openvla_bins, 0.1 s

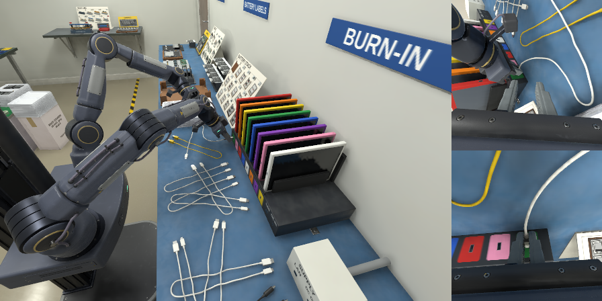R 15 -57 966, 54 56 63, -24 -62 75, 7. L -118 -178 988, 56 82 -8, -41 37 84, 28. Base. Camera 607, 1 -77 -64

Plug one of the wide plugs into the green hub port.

128 128 128 128 128 128 10 128 128 128 128 128 128 66 128 128 128
